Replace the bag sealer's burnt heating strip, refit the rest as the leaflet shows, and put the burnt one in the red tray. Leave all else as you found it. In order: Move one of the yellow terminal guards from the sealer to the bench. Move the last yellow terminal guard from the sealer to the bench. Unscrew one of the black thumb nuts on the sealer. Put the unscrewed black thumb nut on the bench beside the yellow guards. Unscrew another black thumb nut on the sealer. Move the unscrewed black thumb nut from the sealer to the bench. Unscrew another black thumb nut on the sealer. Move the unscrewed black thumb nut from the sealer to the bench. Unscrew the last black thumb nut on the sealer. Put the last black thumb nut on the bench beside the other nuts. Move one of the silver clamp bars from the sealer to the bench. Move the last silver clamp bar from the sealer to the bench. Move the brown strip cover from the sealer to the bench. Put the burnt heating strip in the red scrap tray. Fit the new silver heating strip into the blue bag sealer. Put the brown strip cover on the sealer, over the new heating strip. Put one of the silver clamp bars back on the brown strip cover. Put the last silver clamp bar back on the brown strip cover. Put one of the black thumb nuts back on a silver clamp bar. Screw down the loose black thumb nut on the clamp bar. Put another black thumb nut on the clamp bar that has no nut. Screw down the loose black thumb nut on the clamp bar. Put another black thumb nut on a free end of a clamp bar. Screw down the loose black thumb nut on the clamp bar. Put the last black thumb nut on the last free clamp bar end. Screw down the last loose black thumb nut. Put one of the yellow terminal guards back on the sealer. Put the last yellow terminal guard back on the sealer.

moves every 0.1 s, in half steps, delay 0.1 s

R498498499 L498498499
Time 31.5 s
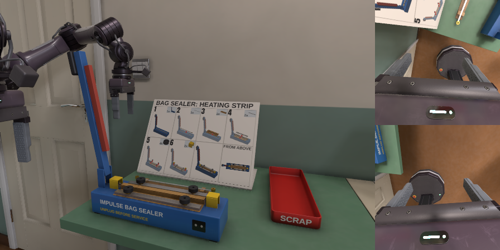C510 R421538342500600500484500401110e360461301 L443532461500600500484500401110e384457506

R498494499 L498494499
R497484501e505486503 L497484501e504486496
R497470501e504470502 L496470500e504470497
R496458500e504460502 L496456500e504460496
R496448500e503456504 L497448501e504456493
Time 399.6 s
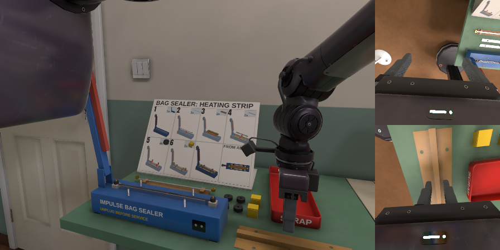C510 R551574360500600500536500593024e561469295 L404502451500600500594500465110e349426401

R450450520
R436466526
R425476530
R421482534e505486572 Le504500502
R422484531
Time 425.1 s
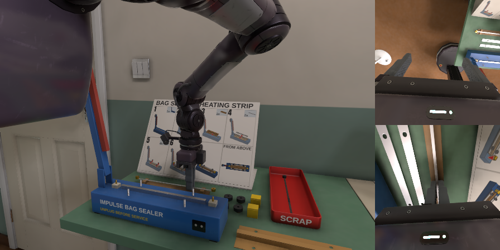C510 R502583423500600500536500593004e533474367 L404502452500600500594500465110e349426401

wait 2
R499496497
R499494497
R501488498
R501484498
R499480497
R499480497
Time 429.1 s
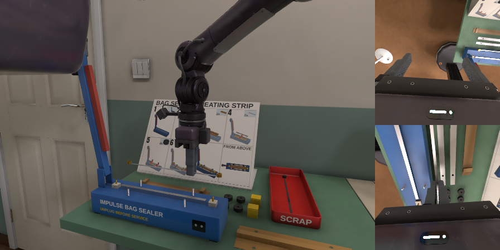C510 R503561397499600500536500593004e548454352 L404488452500600500594500465110e349412401

R482502446
R482504451
R485506459
R491510473
R494512486
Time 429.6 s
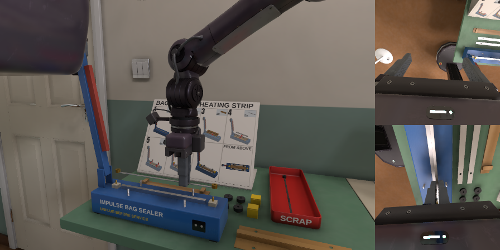C510 R498562383499600500536500593004e551455347 L404488452500600500594500465110e349412401

R497508492
R498504495
hold
hold
hold
hold
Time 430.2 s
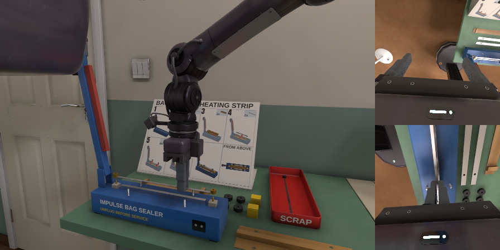C510 R497564382499600500536500593004e551457347 L404488452500600500594500465110e349412401

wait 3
R501500498
R501502498
hold
R498502499
R498504499
R500504500
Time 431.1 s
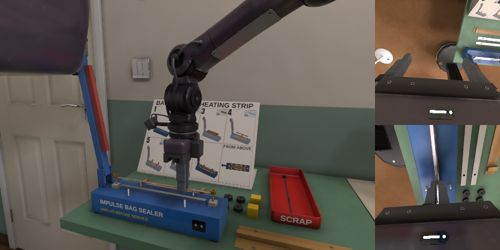C510 R497565382499600500536500593004e551457348 L404488452500600500594500465110e349412401

R501504498
hold
R499502497
hold
hold
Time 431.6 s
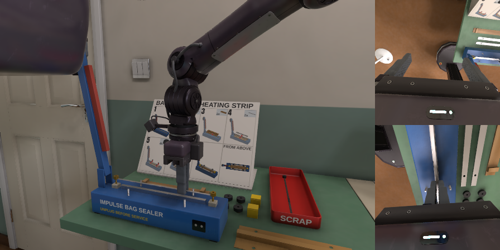C510 R497566382499600500536500593004e551458348 L404488452500600500594500465110e349412401

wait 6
R501500498
hold
R499502497
R499502497
R499502497
hold
R501502498
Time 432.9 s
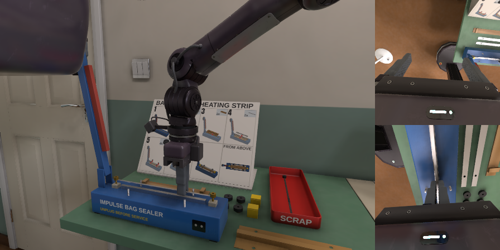C510 R497567382499600500536500593004e550458348 L404488452500600500594500465110e349412401

R501502498
R499502497
hold
R501502498
hold
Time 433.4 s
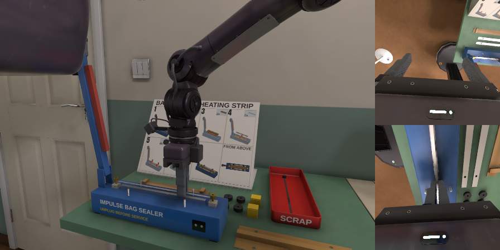C510 R497568382499600500536500593004e550459348 L404488452500600500594500465110e349412401

R499502497
hold
R499502497
hold
R501498498
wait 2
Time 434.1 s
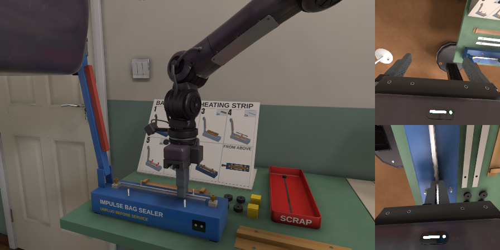C510 R497568382499600500536500593004e550459348 L404488452500600500594500465110e349412401

hold
hold
hold
R499500497500500500514
R499500497500500500512
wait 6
R501494498
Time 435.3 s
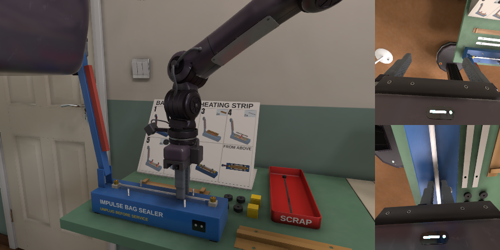C510 R497568382499600500536500593016e550459348 L404488452500600500594500465110e349412401

R501490498501500498504
R501484498
R503478499500500500507
R503476499
R501478498
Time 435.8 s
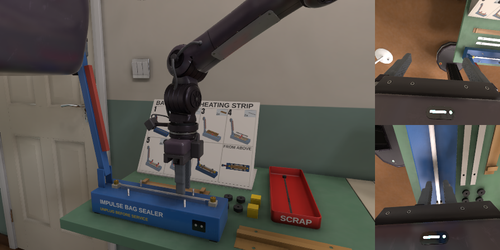C510 R497565382500600500536500593023e551457348 L404488452500600500594500465110e349412401

R501482498
R501488498
hold
R499498497501500498504
hold
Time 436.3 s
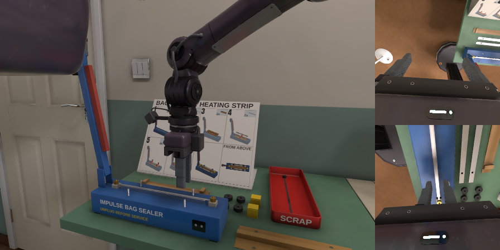C510 R498561382500600500536500593023e552456347 L404488452500600500594500465110e349412401

hold
hold
R501500498500500500497
hold
hold
R508498493
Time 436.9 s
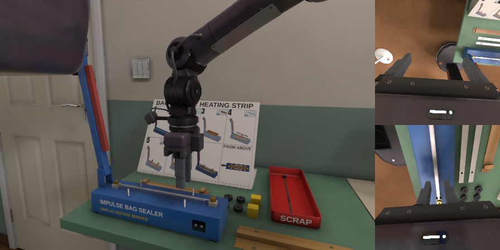C510 R498561382501600500536499593027e551456347 L404488452500600500594500465110e349412401

R517498488
R533498483
R546498478499500502500
R554498476
R558498473e526490444
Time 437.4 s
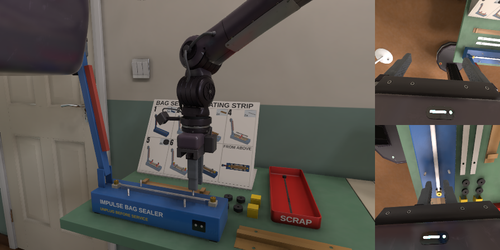C510 R506561378500600500536500593024e555455340 L404488452500600500594500465110e349412401

R567502468e522490437
R572506467
R573508465e519510422
R575506466e514512422
R577506467e508506430
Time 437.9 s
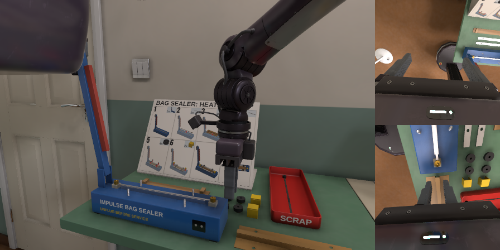C510 R523562371499600500536500593024e561454320 L404488452500600500594500465110e349412401

R574508468e505500440
R572510467500500500500e500502446
R571514468e497508452
R560530474
R546546480
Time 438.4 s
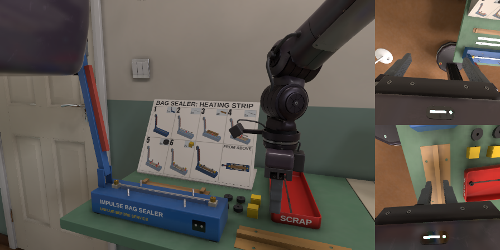C510 R546566361499600500536500593024e562456301 L404488452500600500594500465110e350412401

R531548486
R520542487
R511534492
R502526496
R499516497
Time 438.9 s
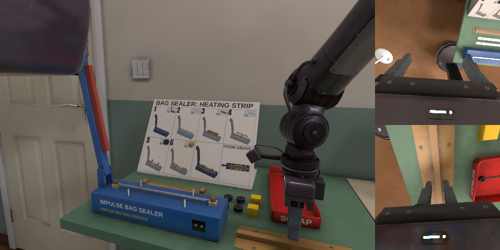C510 R553578359499600500536500593024e562459303 L404488452500600500594500465110e350412401

R498510499
hold
R498500499
hold
hold
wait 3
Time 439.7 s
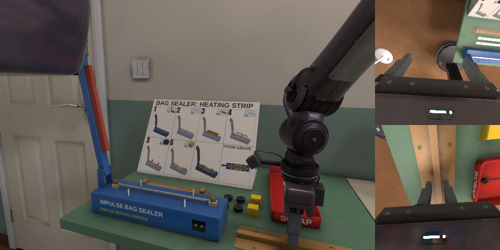C510 R553580358499600500536500593024e562460304 L404488452500600500594500465110e350412401

R497498501
hold
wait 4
R499502497
R499506497
R499508497e499510502
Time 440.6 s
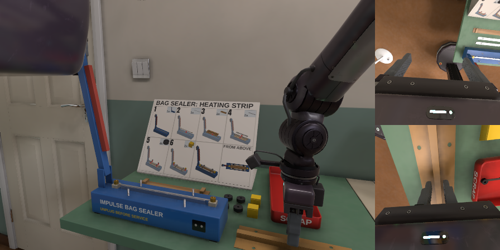C510 R553581359499600500536500593024e562460305 L404488452500600500594500465110e350412401

R501510498501500498500
R501510498
R500508500
R501506498
R499502497
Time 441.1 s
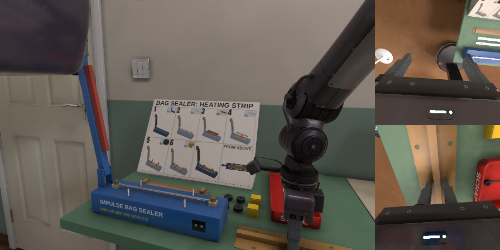C510 R554584359500600500536500593024e562461305 L404488452500600500594500465110e349412401

R499500497
hold
hold
hold
R498498499500500500495
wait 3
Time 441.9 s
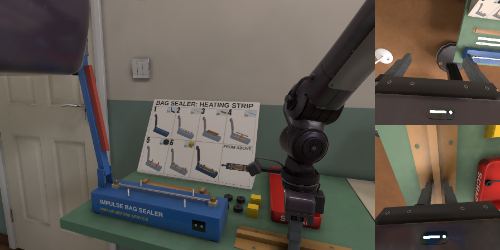C510 R554584358500600500536500593021e562462305 L404488452500600500594500465110e349412401

R498498499500500500495
hold
R498498499500500500495
hold
hold
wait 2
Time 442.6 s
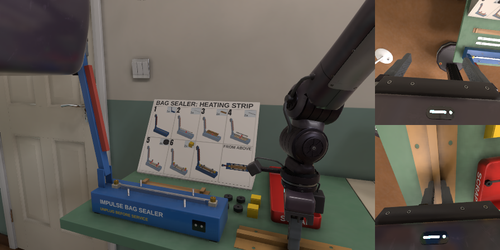C510 R554584358500600500536500593013e562462306 L404488452500600500594500465110e349412401

hold
R496494498
R496488498
R498480499
R499474497501500498500
R499468497
R499464497
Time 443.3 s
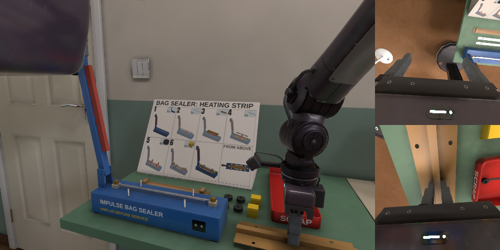C510 R554581358500600500536500593013e562460303 L404488452500600500594500465110e349412401

R496454500
R490446502
R487442505
R481444506
R465458512
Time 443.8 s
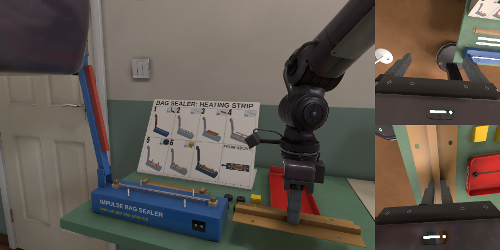C510 R553569359501600501536499593013e561457297 L404488452500600500594500465110e350412401

R448474519
R435486528
R425494530e505500563
R420496530
R420496532
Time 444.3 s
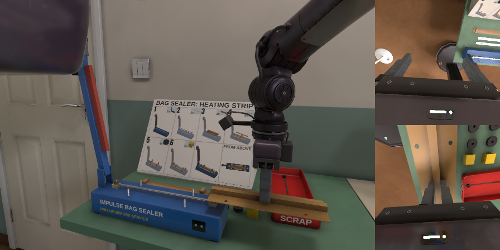C510 R538561365501600500536500593013e562457304 L404488452500600500594500465110e350412401

R419498529
R419498529
R420500530e485508584
R420500530e479506588
R422500531
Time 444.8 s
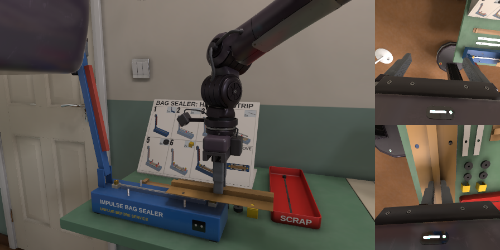C510 R515561374501600500536499593013e560459325 L404488452500600500594500465110e349412401

R422500531
R420500532
R422498531
R430500523
R441502520
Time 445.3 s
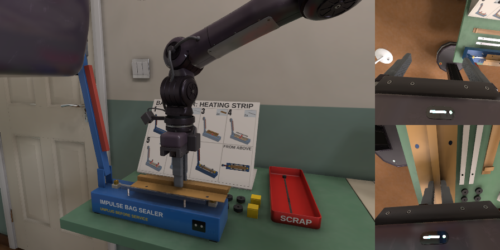C510 R494561383501600500536500593013e551463347 L404488452500600500594500465110e349412401

R457506514
R473508509
R487508503e487500513
R497508501
R501506498
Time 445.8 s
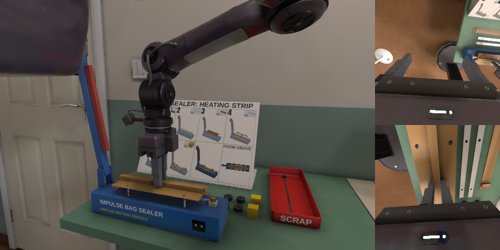C510 R483563387501600500536500593013e543466356 L403488452500600500594500465110e349412401

R502504496
hold
hold
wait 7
R502500496
hold
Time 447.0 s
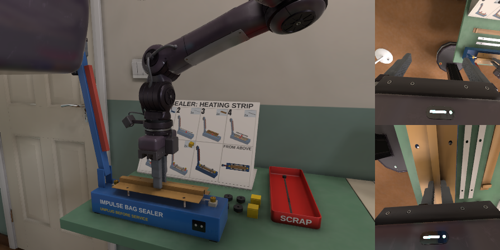C510 R483564387501600500536499593013e543466356 L404488452500600500594500465110e349412401

hold
hold
R501500498
R503500499
R503500499
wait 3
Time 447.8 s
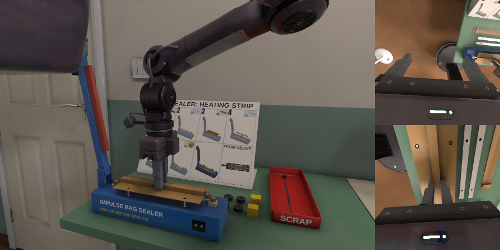C510 R483565387501600500536499593013e543466356 L404488452500600500594500465110e349412401

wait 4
R501500498
R501502498
hold
R501502498
R501502498
R499502497
